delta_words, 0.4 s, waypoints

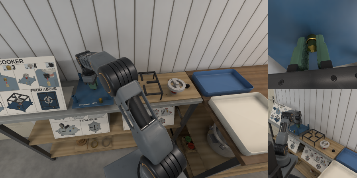R -246 543 538, 0 100 -1, -7 -1 -100, 17. Base. Head -27 47. Camera 1407, 0 73 68, 100 0 0

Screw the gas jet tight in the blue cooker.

R up 1 cw 3 open 15 B500500501 E501498
